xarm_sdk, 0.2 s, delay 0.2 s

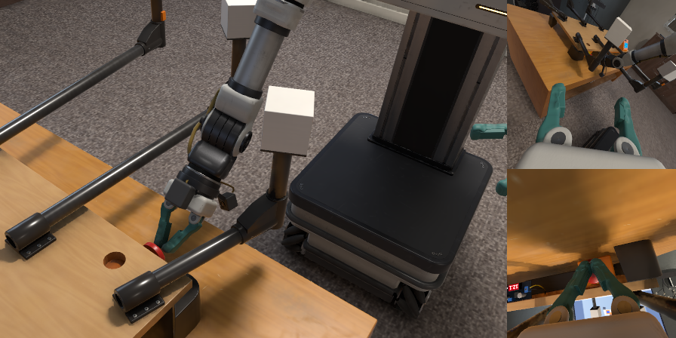R 645 -185 36, 73 -3 -68, 3 100 -1, 0. L 406 175 236, 57 -75 -34, -70 -66 27, 72. Camera 1002 163 617, -66 -38 -65, -55 83 7
right.set_servo_cartesian([644.6, -184.9, 36.2, -179.2, 46.9, 179.1])
right.set_gripper_position(0)
left.set_servo_cartesian([406.4, 175.0, 236.3, 141.8, -64.4, -11.5])
left.set_gripper_position(850)

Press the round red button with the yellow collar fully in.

right.set_servo_cartesian([660.5, -186.2, 37.4, -179.0, 47.1, 179.2])
left.set_servo_cartesian([406.3, 175.1, 236.3, 141.9, -64.5, -11.5])
